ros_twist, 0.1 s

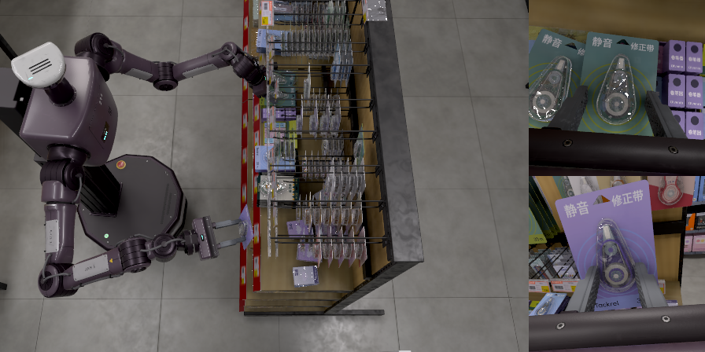R 614 -358 1216, 92 35 -18, 33 -94 -11, 40. L 678 288 898, 55 4 -84, 8 -100 0, 64. Base. Camera 689 -689 2490, -1 37 -93, 100 8 2

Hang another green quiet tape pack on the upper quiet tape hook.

right_twist: {linear: {x: 0.000, y: 0.000, z: 0.000}, angular: {x: 0.00, y: 0.00, z: 0.00}}
right_gripper: {position: 0.033}
left_twist: {linear: {x: -0.008, y: 0.002, z: 0.004}, angular: {x: 0.00, y: 0.00, z: 0.00}}
left_gripper: {position: 0.033}
cmd_vel: {linear: {x: 0.000, y: 0.000}, angular: {z: 0.00}}
